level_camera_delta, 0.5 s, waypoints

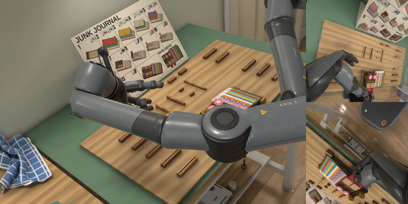R 203 732 821, -76 13 63, 11 99 -7, 0, tips 17 41 122, 24 53 124, 6 53 124, -14 43 57. L -85 595 803, 88 34 32, 43 -86 -28, 83, tips 17 3 123, 28 -96 125, 6 -97 125, -13 -40 67. Base. Camera 1581, -9 61 79, 99 14 0

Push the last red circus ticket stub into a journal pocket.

R493500507t501503499i500498500m500499499r500499500 L500500500500500500499t500500500i500501500r500500500 B500500500
